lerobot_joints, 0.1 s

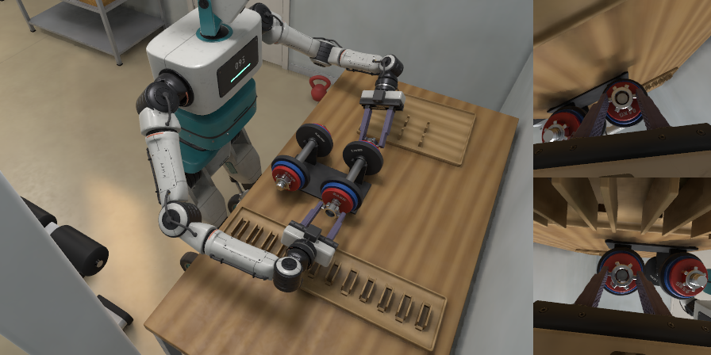R joints 48 40 -36 60 126 -88 97, 538 -175 86, -2 96 -26, -100 -1 7, 55. L joints 39 41 -27 90 -80 74 -78, 534 131 87, 18 -84 -51, 94 0 33, 55. Torso joints 332. Base. Camera 737 -810 988, -35 55 -76, 86 52 -1
{"right_j1.pos": 48.0, "right_j2.pos": 39.6, "right_j3.pos": -36.0, "right_j4.pos": 59.8, "right_j5.pos": 126.3, "right_j6.pos": -88.2, "right_j7.pos": 97.0, "right_grip.pos": 43, "left_j1.pos": 39.0, "left_j2.pos": 40.9, "left_j3.pos": -26.7, "left_j4.pos": 90.0, "left_j5.pos": -79.9, "left_j6.pos": 74.1, "left_j7.pos": -77.8, "left_grip.pos": 43, "t1.pos": 332.0, "forward.pos": 0.0, "left.pos": 0.0, "turn_left.pos": 0.0}

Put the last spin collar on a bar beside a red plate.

{"right_j1.pos": 49.7, "right_j2.pos": 38.6, "right_j3.pos": -37.5, "right_j4.pos": 57.0, "right_j5.pos": 127.0, "right_j6.pos": -90.2, "right_j7.pos": 104.2, "right_grip.pos": 36, "left_j1.pos": 34.1, "left_j2.pos": 41.9, "left_j3.pos": -24.3, "left_j4.pos": 94.7, "left_j5.pos": -81.2, "left_j6.pos": 68.3, "left_j7.pos": -84.0, "left_grip.pos": 36, "t1.pos": 332.1, "forward.pos": 0.0, "left.pos": 0.0, "turn_left.pos": 0.0}
